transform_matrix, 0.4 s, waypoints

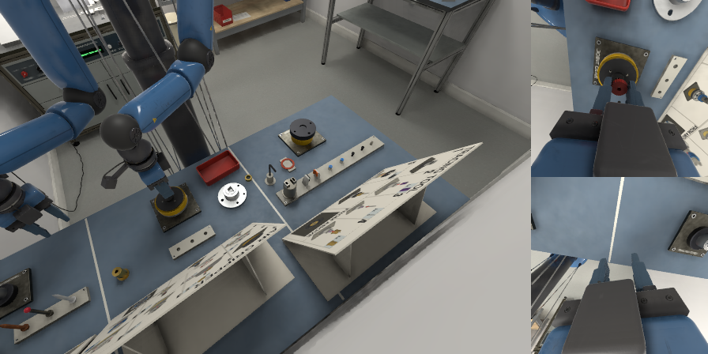R 319 -454 117, 0 1 -100, 36 -93 -1, 42. L 380 -175 107, 0 1 -100, 100 2 0, 29. Base. Camera 862 -121 680, -50 28 -82, 56 83 -5
right matrix: 0.934 0.357 -0.004 0.319 0.357 -0.934 0.006 -0.454 -0.002 -0.007 -1.000 0.117; gripper: 0.042
left matrix: -0.019 1.000 -0.001 0.380 1.000 0.019 0.013 -0.175 0.013 0.000 -1.000 0.107; gripper: 0.029
base: 0.000 0.000 0.000

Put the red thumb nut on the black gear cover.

right matrix: 0.939 0.344 -0.005 0.319 0.344 -0.939 0.002 -0.454 -0.004 -0.003 -1.000 0.116
left matrix: -0.019 1.000 0.000 0.380 1.000 0.019 0.008 -0.181 0.008 0.001 -1.000 0.093; gripper: 0.000
